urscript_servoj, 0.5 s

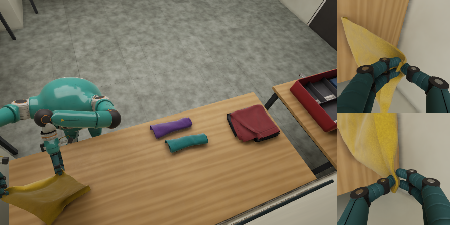R joints 157 57 -70 67 96 -88 32, 640 -86 1194, 59 30 -74, 73 18 66, 0, tips 0 -3 142, 12 11 147, -12 15 146. L joints 161 56 -70 82 84 -109 -100, 570 114 1193, 66 10 -74, 67 35 65, 0, tips 0 19 144, 12 4 143, -12 4 145. Torso joints 280. Base. Camera 914 466 2130, -54 13 -83, 12 99 8
servoj([2.7322, 0.9884, -1.2187, 1.1636, 1.6808, -1.5384, 0.5667]) # right
rq_move(255) # right
set_thumb([0.000, -0.003, 0.142]) # right
set_index([0.012, 0.011, 0.147]) # right
set_middle([-0.012, 0.015, 0.146]) # right
servoj([2.8158, 0.9716, -1.2145, 1.4361, 1.4627, -1.8983, -1.7509]) # left
rq_move(255) # left
set_thumb([0.000, 0.019, 0.144]) # left
set_index([0.012, 0.004, 0.143]) # left
set_middle([-0.012, 0.004, 0.145]) # left
set_torso([0.280])
set_base([0.000, 0.000, 0.0000])

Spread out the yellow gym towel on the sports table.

servoj([2.7512, 0.9538, -1.1437, 1.1530, 1.4383, -1.5406, 0.7067]) # right
set_thumb([0.000, 0.019, 0.128]) # right
set_index([0.012, -0.012, 0.135]) # right
set_middle([-0.012, -0.006, 0.136]) # right
servoj([2.8330, 0.9461, -1.2227, 1.2973, 1.3300, -1.7245, -1.9985]) # left
set_thumb([0.000, -0.004, 0.133]) # left
set_index([0.012, 0.019, 0.134]) # left
set_middle([-0.012, 0.022, 0.133]) # left
set_base([0.000, 0.000, 0.0001])
